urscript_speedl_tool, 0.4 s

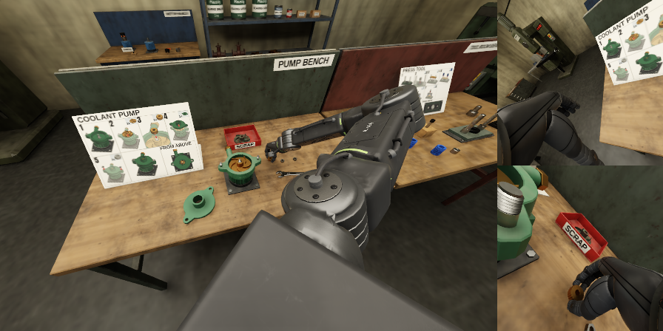R 106 565 562, 0 100 0, -42 0 91, 20, tips 12 22 104, 20 55 106, 5 55 105, -8 34 50, -18 33 45. L -477 294 121, 0 100 0, 83 0 -56, 81, tips 13 10 103, 18 -89 104, 3 -90 105, -11 -90 102, -24 -88 86. Base. Head -56 48. Camera 599, 0 74 67, 100 0 0

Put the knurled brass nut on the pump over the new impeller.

speedl(in_tool([0.001, -0.001, -0.015, 0.00, 0.00, -0.09]), a=5) # right
rq_move(240) # right
set_thumb([0.000, 0.005, -0.002]) # right
set_index([0.000, -0.004, 0.000]) # right
set_middle([0.000, 0.000, 0.000]) # right
set_ring([0.000, 0.002, -0.004]) # right
set_little([-0.001, 0.003, -0.003]) # right
speedl(in_tool([0.000, 0.000, 0.000, 0.00, 0.00, 0.00]), a=5) # left
rq_move(0) # left
set_thumb([0.000, 0.000, 0.000]) # left
set_index([0.000, 0.000, 0.000]) # left
set_middle([0.000, 0.000, 0.000]) # left
set_ring([0.000, 0.000, 0.000]) # left
set_little([0.000, 0.000, 0.000]) # left
set_base([0.000, 0.000, 0.000])
set_head([0.00, 0.00])
